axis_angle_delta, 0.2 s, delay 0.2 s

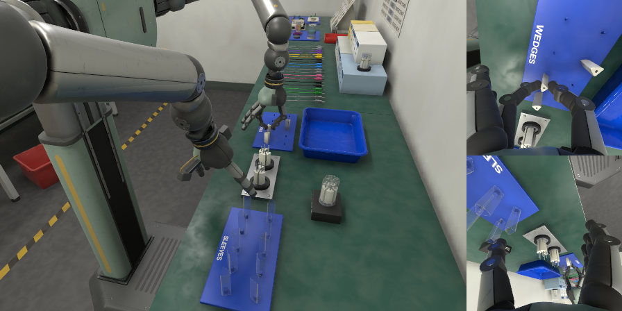R 398 -132 104, 17 33 -93, -89 46 0, 126, tips 0 -75 145, 23 74 147, 0 74 147, -23 74 147. L 450 236 48, -5 -2 -100, 97 22 -5, 8, tips 0 14 144, 23 -91 139, 0 -11 146, -23 -89 139. Base. Camera 560 -671 568, -21 79 -58, 97 24 -3

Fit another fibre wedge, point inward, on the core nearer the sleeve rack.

right position: 0.0 0.0 0.0; index: 0.0 0.0 0.0; middle: 0.0 0.0 0.0; ring: 0.0 0.0 0.0
left position: 0.0 0.0 0.4; gripper: 0.0; thumb: 0.0 -0.5 -0.2; index: 0.0 0.3 0.2; middle: 0.0 0.8 -0.3; ring: 0.0 0.9 0.5
base: 0.0 0.0 0.0
